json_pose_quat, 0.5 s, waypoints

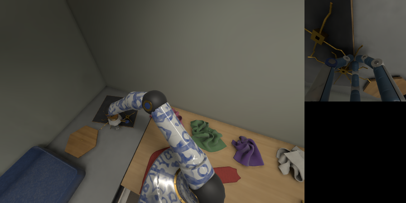R 249 558 861, 6 17 -98, -94 34 0, 7, tips 0 -13 147, 9 6 146, -9 6 146. Base. Head 20 52. Camera 11 177 1609, 58 21 -79, 34 -94 0
{"arm": {"position": [0.249, 0.558, 0.861], "rotation": [0.073, -0.573, 0.815, 0.052], "gripper": 0.007, "thumb": [0.000, -0.013, 0.147], "index": [0.009, 0.006, 0.146], "middle": [-0.009, 0.006, 0.146]}, "base": [0.000, 0.000, 0.000], "head": [0.348, 0.908]}

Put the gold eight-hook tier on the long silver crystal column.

{"arm": {"position": [0.269, 0.599, 0.893], "rotation": [0.044, -0.431, 0.901, 0.040], "gripper": 0.026, "thumb": [0.000, -0.021, 0.147], "index": [0.018, 0.010, 0.147], "middle": [-0.017, 0.010, 0.147]}}
